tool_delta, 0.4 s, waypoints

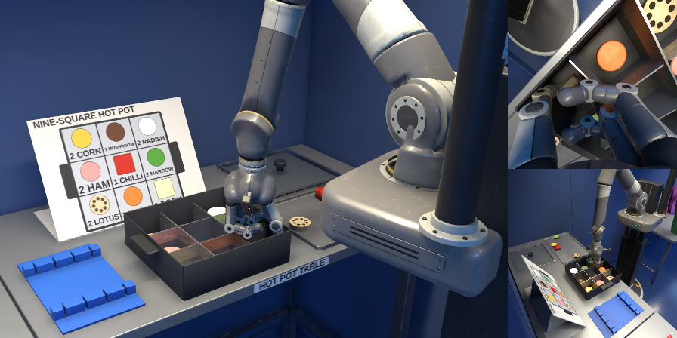R 1 675 1207, -5 100 0, -99 -5 15, 58, tips 0 -78 180, 30 -26 118, 0 3 188, -30 -26 118. Base. Camera 725, 1 38 92, 100 -3 0

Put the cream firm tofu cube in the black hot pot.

R500500489500500500503t500497499i501500500m500505501r500500500 B500500500
